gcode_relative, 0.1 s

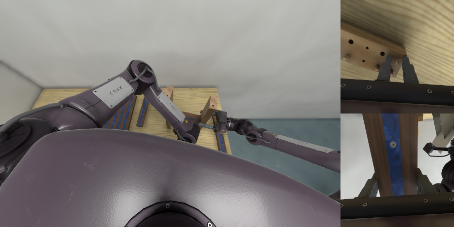R 388 -89 231, 0 100 -4, -100 0 0, 64. L 226 -25 62, 0 0 -100, 57 -82 0, 20. Base. Camera 115 12 791, 42 11 -90, 25 -97 0

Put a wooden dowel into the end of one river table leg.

T1 G91 G1 X0.0 Y0.0 Z0.0 A0.0 B0.0 C0.0 S53.8
T2 G91 G1 X0.0 Y0.0 Z0.0 A0.1 B0.1 C0.0 S0.0
